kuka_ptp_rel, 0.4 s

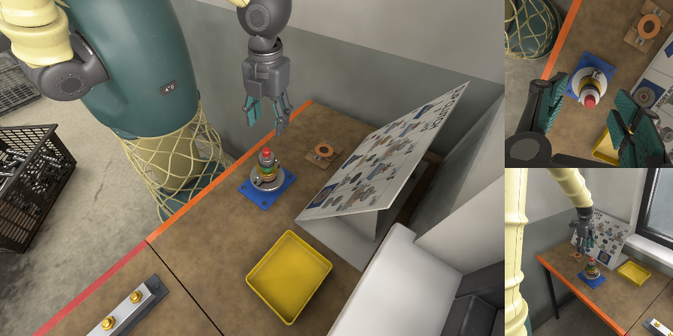R joints 161 -8 27 115 -1 -45 105, 582 51 223, 0 1 -100, 97 23 0, 63. Torso joints 607. Base. Camera 874 -261 588, -47 40 -79, 71 70 -7

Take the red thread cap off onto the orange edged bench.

PTP_REL {A1 -0.92, A2 -0.33, A3 -3.12, A4 -0.16, A5 1.08, A6 0.48, A7 7.72}
GRIP(59.8)
SET_torso({t1 -0.8})
